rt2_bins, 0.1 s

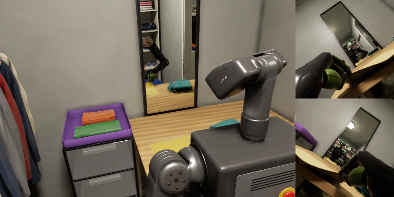R 439 -120 841, 83 18 -53, 52 11 85, 0, tips 16 42 125, 23 51 126, 4 50 126, -13 47 122, -28 49 110. L 437 108 838, 83 -18 -53, -52 11 -85, 0, tips 17 -47 121, 28 -51 124, 4 -47 124, -12 -48 122, -28 -49 109. Base. Camera -407 357 1580, 90 -19 -40, -23 -97 -6

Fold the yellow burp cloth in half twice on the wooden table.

0 128 128 128 128 128 128 255 128 128 128 128 128 128 128 128 128 128 128 128 128 128 128 128 128 128 128 128 128 255 128 128 128 128 128 128 128 128 128 128 128 128 128 128 128 128 128 128
